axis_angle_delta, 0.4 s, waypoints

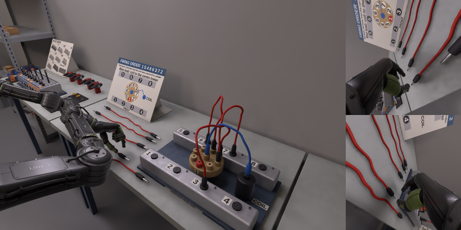R 528 -64 58, 2 -62 -79, 100 3 0, 13, tips 15 27 125, 15 67 125, 6 43 74, -10 40 66, -21 40 59. L 526 356 55, -1 61 -79, -100 -2 0, 12, tips 15 -28 124, 15 -67 125, 7 -43 74, -10 -40 66, -22 -39 60. Base. Camera 172 -683 602, 65 57 -50, 65 -76 -2

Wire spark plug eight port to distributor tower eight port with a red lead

right position: 0.5 0.0 -3.2; rotation: -0.05 0.12 -0.99 0.9; gripper: 1.3; thumb: 0.0 0.0 0.0; index: 0.0 0.0 0.0; middle: 0.0 0.0 0.0; ring: 0.0 0.1 -0.1; little: 0.0 0.0 0.0
left position: -0.1 -0.3 -2.8; rotation: -0.11 0.08 -0.99 0.5; thumb: 0.0 0.0 0.0; index: 0.0 0.0 0.0; middle: 0.0 0.0 0.0; ring: 0.0 0.0 0.0; little: 0.0 0.0 0.0
base: 0.0 0.0 0.0
